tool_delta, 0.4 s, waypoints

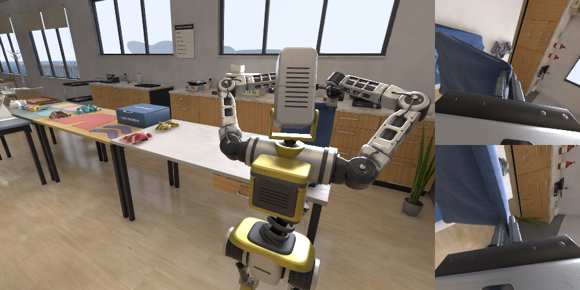R 581 232 1114, 36 66 66, 32 -75 58, 8. L 401 232 1213, 35 66 66, 32 -75 58, 8. Base. Camera 1448, 0 37 93, 100 -1 0

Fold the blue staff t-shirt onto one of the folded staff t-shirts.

R505549558491499500498 L505551560491499500499 B500500500
